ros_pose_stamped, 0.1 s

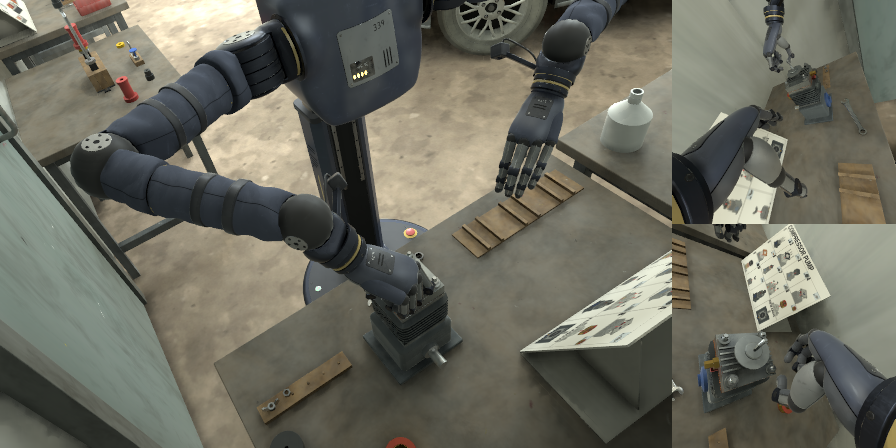R 526 -242 230, 0 0 -100, 68 74 0, 11, tips 17 28 106, 17 66 108, 7 44 74, -10 41 66, -21 40 59. L 440 76 248, 3 -19 -98, -47 87 -18, 96, tips 15 14 122, 21 -109 123, 4 -109 124, -13 -109 121, -28 -107 100. Base. Camera 896 -456 894, -63 25 -74, 52 84 -16
right_pose: {position: {x: 0.5258, y: -0.2420, z: 0.2297}, orientation: {x: 0.363, y: 0.932, z: 0.002, w: 0.000}}
right_gripper: {position: 0.0114}
right_thumb: {thumb_x: 0.0171, thumb_y: 0.0284, thumb_z: 0.1064}
right_index: {index_x: 0.0173, index_y: 0.0656, index_z: 0.1082}
right_middle: {middle_x: 0.0066, middle_y: 0.0439, middle_z: 0.0741}
right_ring: {ring_x: -0.0097, ring_y: 0.0405, ring_z: 0.0657}
right_little: {little_x: -0.0210, little_y: 0.0396, little_z: 0.0592}
left_pose: {position: {x: 0.4399, y: 0.0756, z: 0.2476}, orientation: {x: 0.241, y: -0.966, z: 0.095, w: 0.006}}
left_gripper: {position: 0.0960}
left_thumb: {thumb_x: 0.0153, thumb_y: 0.0144, thumb_z: 0.1217}
left_index: {index_x: 0.0213, index_y: -0.1085, index_z: 0.1231}
left_middle: {middle_x: 0.0037, middle_y: -0.1089, middle_z: 0.1239}
left_ring: {ring_x: -0.0128, ring_y: -0.1094, ring_z: 0.1208}
left_little: {little_x: -0.0279, little_y: -0.1068, little_z: 0.1000}
base: {forward: 0.0000, left: 0.0000, turn_left: 0.000}

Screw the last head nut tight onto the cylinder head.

right_pose: {position: {x: 0.5282, y: -0.2681, z: 0.2324}, orientation: {x: 0.302, y: 0.953, z: 0.000, w: -0.001}}
right_gripper: {position: 0.0117}
right_thumb: {thumb_x: 0.0173, thumb_y: 0.0281, thumb_z: 0.1067}
right_index: {index_x: 0.0171, index_y: 0.0657, index_z: 0.1082}
right_middle: {middle_x: 0.0066, middle_y: 0.0439, middle_z: 0.0743}
right_ring: {ring_x: -0.0097, ring_y: 0.0406, ring_z: 0.0657}
right_little: {little_x: -0.0212, little_y: 0.0395, little_z: 0.0589}
left_pose: {position: {x: 0.4399, y: 0.0753, z: 0.2476}, orientation: {x: 0.241, y: -0.966, z: 0.095, w: 0.006}}
left_thumb: {thumb_x: 0.0154, thumb_y: 0.0145, thumb_z: 0.1217}
left_index: {index_x: 0.0214, index_y: -0.1085, index_z: 0.1232}
left_ring: {ring_x: -0.0128, ring_y: -0.1096, ring_z: 0.1207}
left_little: {little_x: -0.0281, little_y: -0.1072, little_z: 0.0994}
